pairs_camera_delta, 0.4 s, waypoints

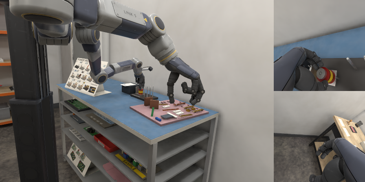R 145 28 602, -3 97 25, 100 3 0, 49, tips 15 14 125, 24 79 126, 6 78 125, -10 40 66, -21 40 60. L 34 -28 1520, -3 96 27, -26 25 -93, 34, tips 15 -22 124, 24 -72 126, 6 -71 125, -10 -40 66, -21 -39 60. Base. Camera 428, 4 -97 -25

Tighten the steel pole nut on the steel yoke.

R: position x=-1 y=-1 z=+0 rotation rx=-0.2 ry=+0.5 rz=+0.3 grip=+1 thumb thumb_x=+0 thumb_y=+0 thumb_z=+0 middle middle_x=+0 middle_y=-1 middle_z=+0 ring ring_x=+0 ring_y=+0 ring_z=+0 little little_x=+0 little_y=+0 little_z=-1 | L: position x=-1 y=+0 z=-1 rotation rx=+0.0 ry=+2.2 rz=+0.7 grip=-8 thumb thumb_x=+0 thumb_y=-5 thumb_z=+0 index index_x=+0 index_y=+6 index_z=+0 middle middle_x=+0 middle_y=+4 middle_z=+0 ring ring_x=+0 ring_y=-1 ring_z=+0 little little_x=+0 little_y=+0 little_z=+0 | base forward=+0 left=+0 turn_left=+0.0
